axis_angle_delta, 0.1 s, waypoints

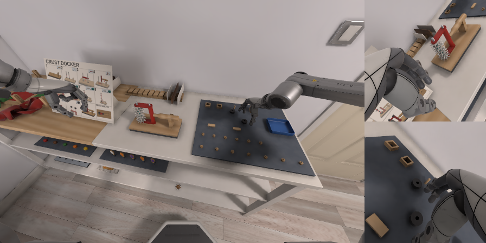R 634 -338 55, 0 0 -100, 100 10 0, 82, tips 11 4 134, 26 112 135, 7 94 135, -11 44 71. L 511 406 204, 0 0 -100, -78 62 0, 30, tips 15 -28 135, 26 -74 136, 7 -74 135, -11 -44 71. Base. Head 0 46. Camera 135 1 532, 70 0 -72, 0 -100 0

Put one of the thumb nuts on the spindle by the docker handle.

right position: 0.0 0.0 -0.2; rotation: -0.08 0.02 -1.00 1.3; gripper: 7.7; thumb: 0.1 0.3 0.0; index: 0.0 0.0 0.0; middle: 0.0 -0.3 0.0; ring: 0.0 0.0 0.0
left position: 0.0 0.0 0.0; rotation: -0.68 0.08 -0.73 0.6; gripper: 3.0; thumb: 0.0 0.0 0.0; ring: 0.0 0.0 0.0
base: 0.1 0.0 0.0
head: 0.1 0.0
